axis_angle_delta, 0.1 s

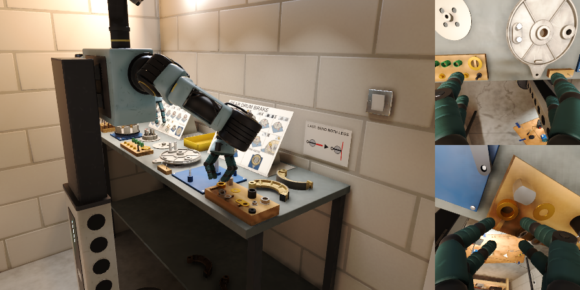R 304 -202 81, -26 -15 -95, 49 -87 0, 32, tips 19 -24 131, 19 24 131, -19 24 131, -19 -24 131. L 301 334 201, 0 0 -100, 0 -100 0, 112, tips 19 66 131, 19 -66 131, -19 -66 131, -19 66 131. Base. Camera -319 -1090 527, 55 79 -29, 82 -57 0

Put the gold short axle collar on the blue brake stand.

right position: 0.0 0.0 -0.1; rotation: -0.47 0.86 -0.21 0.1; gripper: 3.9; thumb: 0.0 -0.6 0.0; index: 0.0 0.5 0.0; middle: 0.0 0.6 0.0; ring: 0.0 -0.6 0.0
left rotation: -0.25 0.96 -0.07 0.1
base: 0.0 0.0 0.0
